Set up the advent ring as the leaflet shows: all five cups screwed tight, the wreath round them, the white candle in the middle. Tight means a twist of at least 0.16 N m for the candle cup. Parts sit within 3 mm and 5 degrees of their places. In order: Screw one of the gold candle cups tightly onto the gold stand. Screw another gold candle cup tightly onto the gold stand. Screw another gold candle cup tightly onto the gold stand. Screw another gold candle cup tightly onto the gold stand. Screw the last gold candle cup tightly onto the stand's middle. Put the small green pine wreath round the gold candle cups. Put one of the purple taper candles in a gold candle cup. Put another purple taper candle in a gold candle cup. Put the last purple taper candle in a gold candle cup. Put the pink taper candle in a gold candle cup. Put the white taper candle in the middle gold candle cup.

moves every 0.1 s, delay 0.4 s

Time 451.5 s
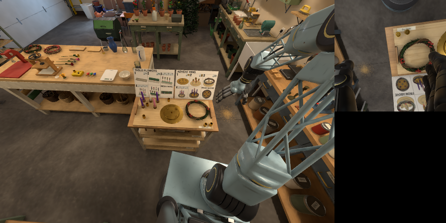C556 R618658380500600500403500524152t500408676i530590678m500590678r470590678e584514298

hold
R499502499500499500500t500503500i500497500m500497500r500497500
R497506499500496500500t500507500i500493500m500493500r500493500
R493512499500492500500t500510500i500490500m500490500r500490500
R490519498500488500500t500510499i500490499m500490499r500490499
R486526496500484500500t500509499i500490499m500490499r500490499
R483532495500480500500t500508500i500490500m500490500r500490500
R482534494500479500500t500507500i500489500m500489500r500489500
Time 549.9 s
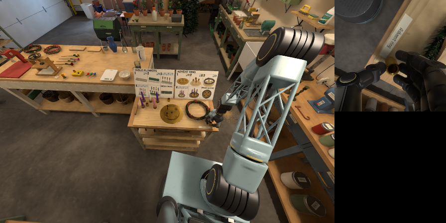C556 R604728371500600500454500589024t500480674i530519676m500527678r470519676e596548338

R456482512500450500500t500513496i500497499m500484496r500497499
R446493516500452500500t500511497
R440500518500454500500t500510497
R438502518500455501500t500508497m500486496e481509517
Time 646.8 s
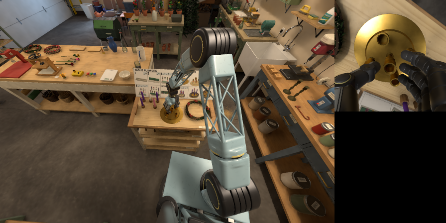C556 R514715404500600500413500451041t500467676i530530678m500530678r470530678e539550345

R500501500499448501500
R500500500500465500500e516506504
R500499500500486500500
hold
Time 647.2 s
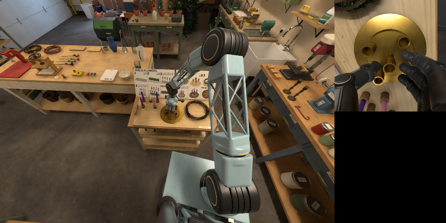C556 R514716404500600500465501406041t500467676i530530678m500530678r470530678e551552349

hold
hold
hold
Rt500503500i500497500m500496500r500497500
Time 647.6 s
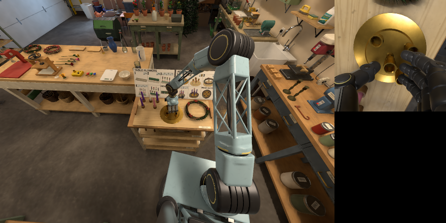C556 R514716404500600500516500401041t500467676i530530678m500530678r470530678e559554351

Rt500506500i500494500m500492500r500493500
Rt500509500i500490500m500490500r500490500
Rt500511500i500490500m500494500r500495500
Rt500505500i500495500m500494500r500495500
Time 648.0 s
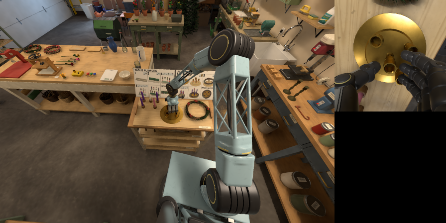C556 R514716404500600500515500401040t500467676i530530678m500530678r470530678e559555351

Rt500501500i500501500m500498499r500499500
Rt500508497i500498499m500493498r500495499
Rt500517493i500493497m500488496r500492497
R500501500500507500500t500523490i500489496m500486495r500489496
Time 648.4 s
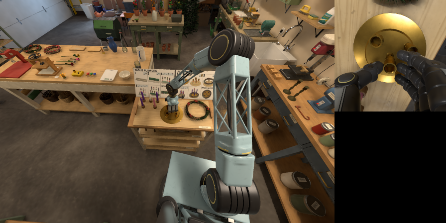C556 R514716404500600500515500401026t500474676i530521678m500523679r470522678e559555351

R500500500500523500500
R501500499500539500500t500521492m500484494r500494498
R501500499500549500500t500519493m500483495
R501499498500554500500t500518493i500499500r500499500
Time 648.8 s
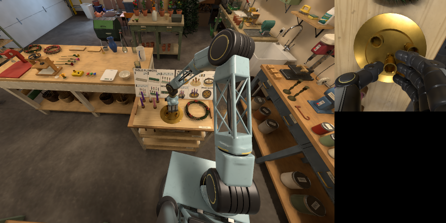C556 R514716404500600500514500401024t500476675i530517676m500523679r470516677e559555351

R500500498500556499500t500517494e467492491
R500500498500556499500t500515494i500501501r500501501
R499500498500556499500t500514495m500483495r500502501
R500500498500556500500m500484495
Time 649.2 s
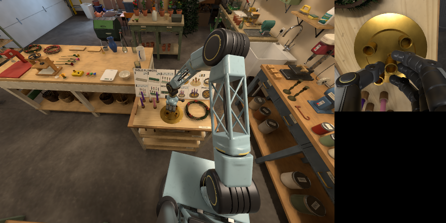C556 R514716405499600500459499409023t500478675i530510674m500524679r470509674e553553349

R500500498500556500500t500513495i500501500e468497490
R499500498500556499500t500512495r500502500
R499500499500556499500t500511496i500502500m500484495
R499500499500556499500i500502501
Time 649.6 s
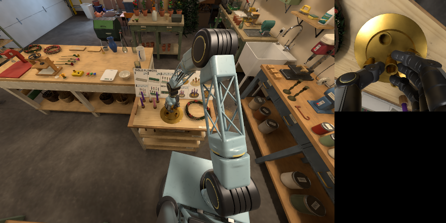C556 R514716405500600500406500466023t500478675i530511675m500524679r470510675e541551346

R499500499500556499500t500512495i500501500
R499500499500555499500
R499500499500555500500t500514495i500499500m500483495r500499500
R499501500500555500500
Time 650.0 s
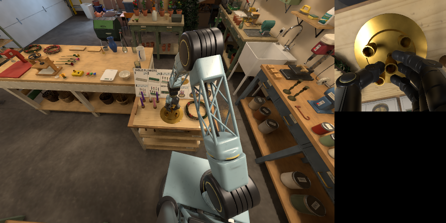C556 R515716405500600500411500545023t500478675i530512675m500524679r470512675e529550343

R499500500500555500500e468507491
R499500500500555500500
R499500500500555500500
R499500501499554500500
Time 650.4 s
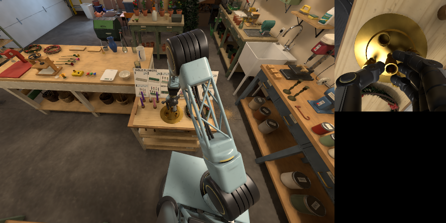C556 R515716404500600500470500595023t500478675i530512675m500524679r470512675e518551340

R500500501499553500500t500512496
R500500501500552499500e471513490
R500500500500551499500
R500501500500550500500t500511496m500484495
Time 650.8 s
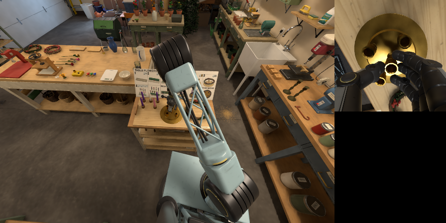C556 R514717404500600500548500588023t500478675i530512675m500524679r470511675e506554336

R501501500500549500500r500501501e476515492
R501501500500549500500t500510497i500501501
R501501500500548500500
R501501500500548500500e479515492
